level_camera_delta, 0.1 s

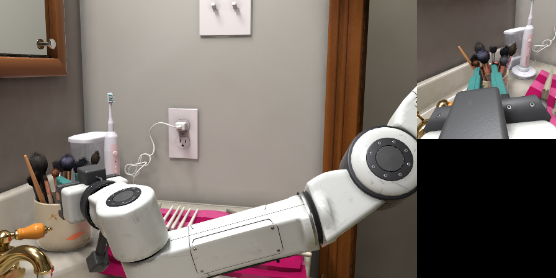R -226 192 740, -58 0 81, 81 -6 58, 20. Camera 322, 0 15 99, 100 0 0

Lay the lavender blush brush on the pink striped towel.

R498500504
